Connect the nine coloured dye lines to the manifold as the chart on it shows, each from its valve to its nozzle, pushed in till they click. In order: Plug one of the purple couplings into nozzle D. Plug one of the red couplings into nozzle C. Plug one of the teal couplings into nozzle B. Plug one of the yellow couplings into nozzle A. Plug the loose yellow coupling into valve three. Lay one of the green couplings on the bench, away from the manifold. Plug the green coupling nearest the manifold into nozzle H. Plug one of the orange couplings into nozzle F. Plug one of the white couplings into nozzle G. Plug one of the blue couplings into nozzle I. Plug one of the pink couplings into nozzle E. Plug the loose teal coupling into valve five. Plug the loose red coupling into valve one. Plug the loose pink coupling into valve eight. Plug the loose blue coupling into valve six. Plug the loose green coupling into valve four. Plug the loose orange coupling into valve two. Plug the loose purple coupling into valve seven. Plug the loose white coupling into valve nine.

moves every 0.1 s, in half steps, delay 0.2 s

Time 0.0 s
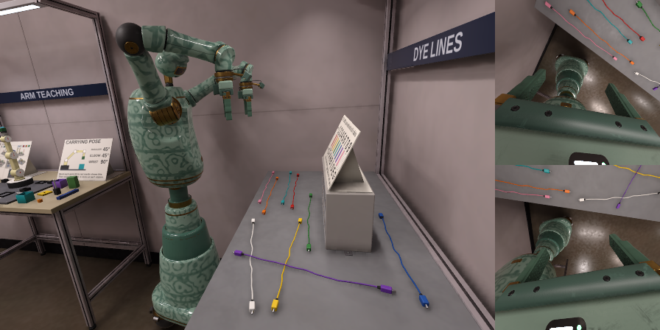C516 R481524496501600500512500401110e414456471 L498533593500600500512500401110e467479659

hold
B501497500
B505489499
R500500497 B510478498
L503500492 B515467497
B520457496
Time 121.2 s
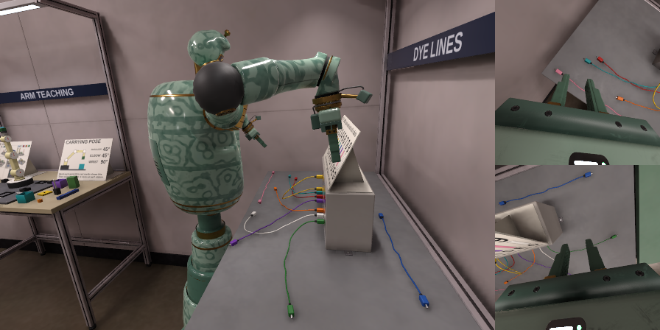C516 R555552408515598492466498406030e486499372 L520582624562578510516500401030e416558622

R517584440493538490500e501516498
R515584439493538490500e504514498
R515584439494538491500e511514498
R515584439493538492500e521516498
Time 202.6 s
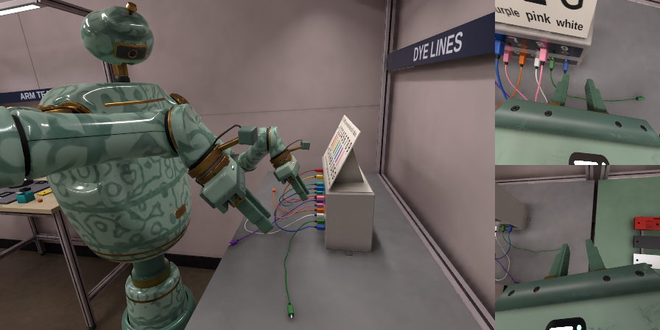C516 R506557352561579502502500400030e423507298 L539587437547587485469501405030e482574502

L459526404504504508500
L459526404502504507500
L459526404501506508500
L461532406501506508500
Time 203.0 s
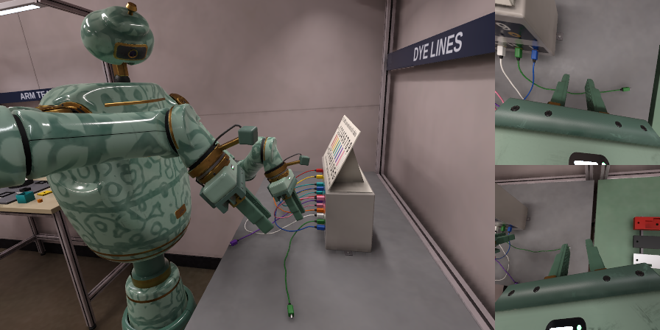C516 R506557352561579501502500400030e423507298 L530593417541590486466501406030e482575484

L461540408501506508500
L463548410501506508500
L463550412501506508500
L465550414501506508500
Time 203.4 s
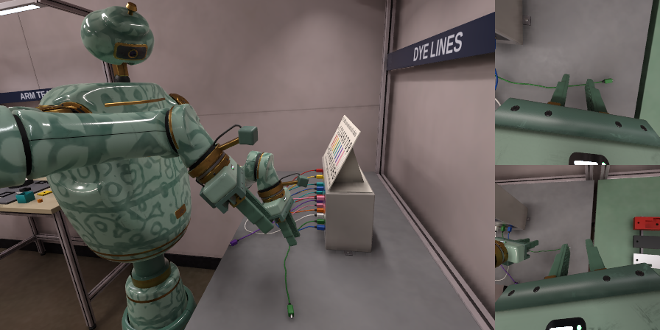C516 R506557352561579501502500400030e423507298 L522601397535593486462501408030e479573469

L465550414500506507500
L469542427501504506500e492474444
L478530446499504504500e495476456
L487518470e497486478
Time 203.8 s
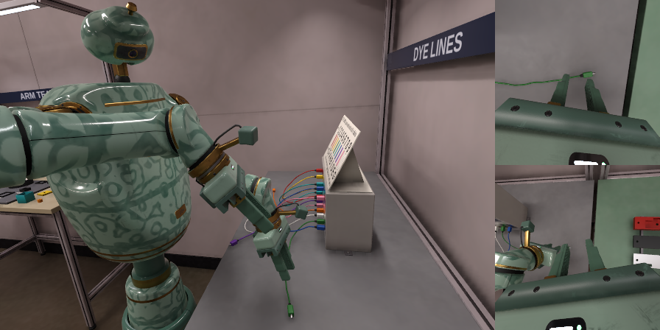C516 R506557352561579501502500400030e423507298 L515611380529595487458501409030e477568456

hold
hold
hold
L500502500497508498508
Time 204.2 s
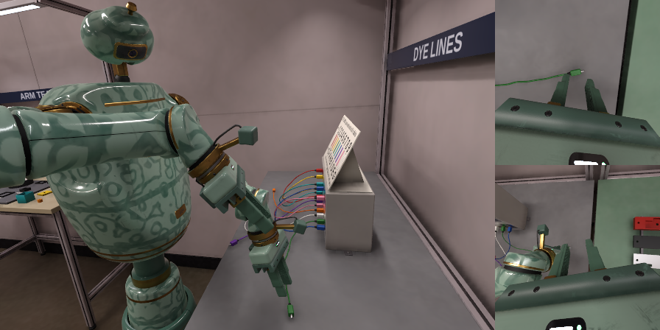C516 R506557352561579501502500400030e423507298 L514614376528595486457500410030e477566453

L502506501494516495500
L503508502492526491500
L503510502490532490500
L503510502490534490500
